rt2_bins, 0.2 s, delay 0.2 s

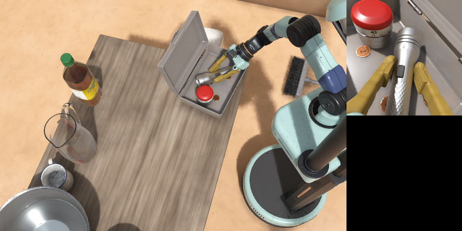R 390 215 914, 7 80 -60, 99 -11 -3, 28. Camera -163 570 2081, 38 -11 -92, -45 -89 -8

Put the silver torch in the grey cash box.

0 128 128 128 128 128 128 137
